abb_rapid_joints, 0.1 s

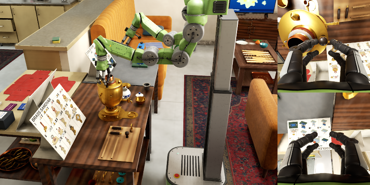R joints 29 -1 65 54 160 108 33, 631 -420 330, 52 -2 -85, 4 100 0, 30, tips 18 -23 147, 18 23 146, -18 23 147, -18 -23 146. L joints -3 22 55 32 52 -137 -42, 644 172 294, 1 0 -100, 12 99 0, 29, tips 19 23 147, 18 -21 145, -18 -22 146, -18 21 146. Torso joints 822. Base. Camera 162 1730 1111, 14 -86 -49, -99 -15 -2
T_ROB_R: MoveAbsJ [28.9,-1.2,65.2,54.3,159.6,107.6,32.7], vmax, fine, tool0;
T_ROB_R: g_MoveTo 30.3;
T_ROB_R: Set_thumb [18.4,-23.3,146.6];
T_ROB_R: Set_index [18.4,22.9,146.2];
T_ROB_R: Set_middle [-18.4,23.2,146.9];
T_ROB_R: Set_ring [-18.4,-23.3,146.3];
T_ROB_L: MoveAbsJ [-2.7,22.0,54.9,32.2,52.0,-137.2,-42.2], vmax, fine, tool0;
T_ROB_L: g_MoveTo 28.9;
T_ROB_L: Set_thumb [18.8,23.4,146.9];
T_ROB_L: Set_index [18.4,-21.4,145.4];
T_ROB_L: Set_middle [-18.4,-21.6,145.9];
T_ROB_L: Set_ring [-18.4,21.5,146.4];
Set_torso [821.9];
Set_base [0.0,0.0,0.0];

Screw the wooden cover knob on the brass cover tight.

T_ROB_R: Set_thumb [18.3,-23.4,146.6];
T_ROB_R: Set_index [18.4,23.0,146.2];
T_ROB_R: Set_middle [-18.4,23.0,146.8];
T_ROB_R: Set_ring [-18.4,-23.2,146.2];
T_ROB_L: MoveAbsJ [-2.6,21.8,56.7,30.5,51.7,-136.9,-36.0], vmax, fine, tool0;
T_ROB_L: g_MoveTo 35.9;
T_ROB_L: Set_thumb [18.8,23.2,146.9];
T_ROB_L: Set_index [18.4,-29.1,147.2];
T_ROB_L: Set_middle [-18.4,-22.5,146.3];
T_ROB_L: Set_ring [-18.4,22.6,146.9];
Set_base [-0.1,0.0,0.0];
